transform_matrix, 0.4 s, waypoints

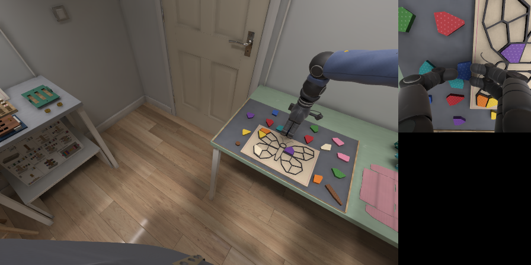R 867 -112 38, 1 1 -100, -97 24 -1, 23, tips 0 -25 159, 15 20 160, -15 21 160. Camera 130 29 714, 60 29 -75, 43 -90 -1
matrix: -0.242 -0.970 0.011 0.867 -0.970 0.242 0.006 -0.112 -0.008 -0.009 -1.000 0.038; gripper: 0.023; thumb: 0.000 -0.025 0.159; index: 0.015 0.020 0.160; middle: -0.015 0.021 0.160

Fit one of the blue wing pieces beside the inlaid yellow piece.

matrix: -0.389 -0.921 0.004 0.805 -0.921 0.389 0.000 -0.048 -0.002 -0.004 -1.000 0.045; gripper: 0.008; thumb: 0.000 -0.021 0.157; index: 0.015 0.017 0.159; middle: -0.015 0.018 0.159
